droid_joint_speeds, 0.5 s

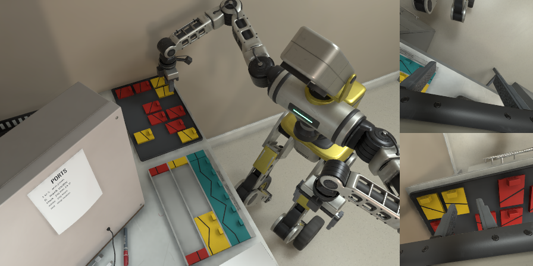R joints 65 119 -79 108 96 -76 9, 204 -572 72, -1 -4 -100, 33 94 -4, 38. L joints 102 60 -76 130 -70 104 -107, 309 209 197, 0 0 -100, 0 100 0, 110. Torso joints 297. Base. Camera 872 309 1176, -42 -44 -80, -72 69 1

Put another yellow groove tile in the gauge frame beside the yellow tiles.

[0.00, 0.01, -0.17, -0.51, 0.11, 0.09, -0.55, 0.66, 0.00, 0.00, 0.00, 0.00, 0.00, 0.00, 0.00, 0.00, 0.000, 0.000, 0.000, 0.000]
